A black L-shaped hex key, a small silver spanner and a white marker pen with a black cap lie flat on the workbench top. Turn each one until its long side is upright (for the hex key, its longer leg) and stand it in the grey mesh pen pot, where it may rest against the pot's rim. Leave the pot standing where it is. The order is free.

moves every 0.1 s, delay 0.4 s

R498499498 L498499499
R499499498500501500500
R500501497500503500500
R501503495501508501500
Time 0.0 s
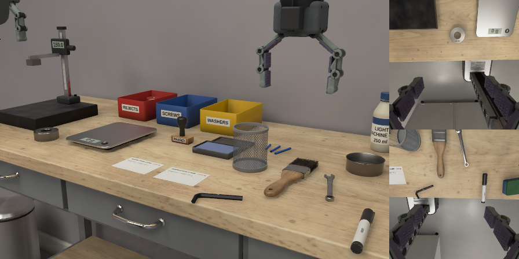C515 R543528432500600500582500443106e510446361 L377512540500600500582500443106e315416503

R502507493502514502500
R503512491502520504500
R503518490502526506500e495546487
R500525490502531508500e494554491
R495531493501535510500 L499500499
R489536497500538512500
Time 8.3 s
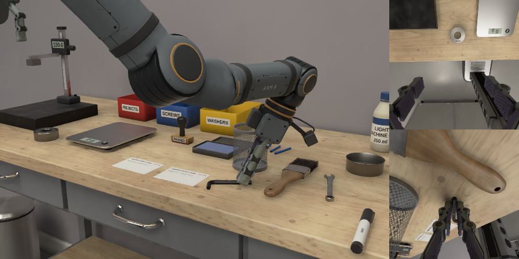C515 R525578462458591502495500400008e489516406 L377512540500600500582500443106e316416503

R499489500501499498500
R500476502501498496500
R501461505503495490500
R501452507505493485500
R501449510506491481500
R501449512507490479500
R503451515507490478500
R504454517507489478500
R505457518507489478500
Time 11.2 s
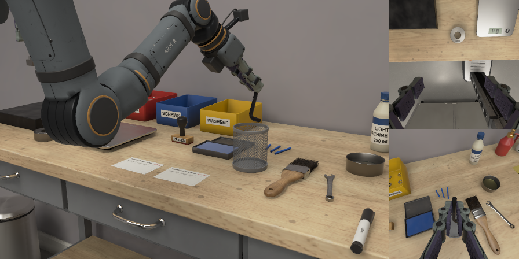C515 R532534489561567543557500418008e458530402 L377512540500600500582500443106e315416503

R501533499
R500549499
R500553499
R499550499
R499544499
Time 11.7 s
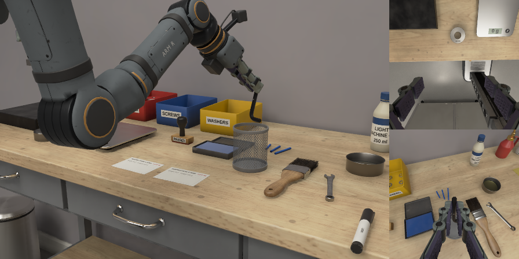C515 R532535489561566544558500419008e457531402 L377512540500600500582500443106e315416503

R499535499
R499527499
R500517498
R500510498500500500514
hold
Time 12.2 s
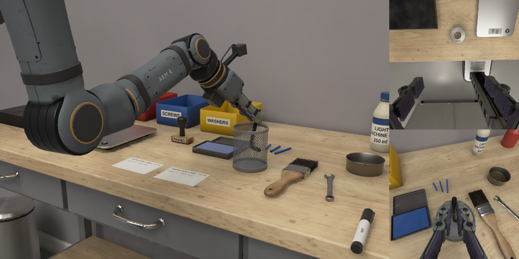C515 R533553490562566544558500419008e453532398 L377512540500600500582500443106e315416503

hold
hold
hold
hold
R495490495
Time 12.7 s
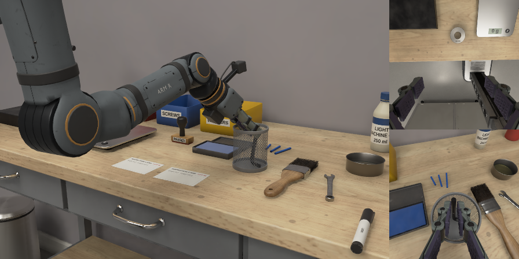C515 R532561489562566544558500419015e452532397 L377512540500600500582500443106e315416503

R491480491499500501500
R491471483496498504500
R494467475491495508500
R505468464487492512500
R516473455484490514518
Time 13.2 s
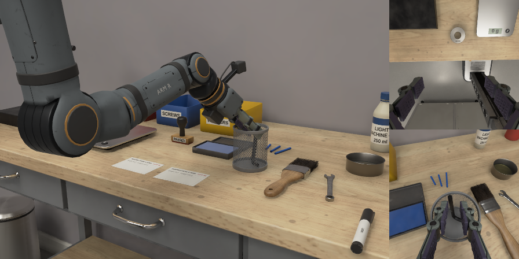C515 R532560489561566544558500419022e452532397 L377512540500600500582500443106e315416503

R528481448483490515500
R537487443482490515500
R542493440483490514500
R545496439484491514500
R546500439485492513500
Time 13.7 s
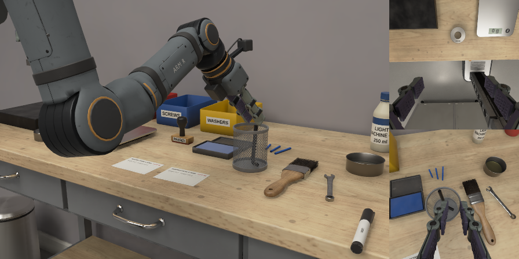C515 R532549478550577539564497423022e462530390 L377512540500600500582500443106e315416503

R547503440485492513500
R548507442486492513500
R548511443486492512500
R547518444486492512500
R545523446485492512500
